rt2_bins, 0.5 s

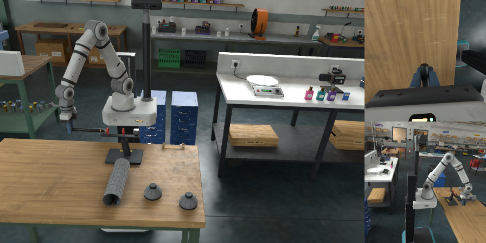R 425 -236 165, 0 0 -100, -100 5 0, 18. Base. Camera 1782 262 948, -88 7 -47, 5 100 5

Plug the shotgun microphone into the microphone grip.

0 129 138 128 128 128 128 255 128 128 128
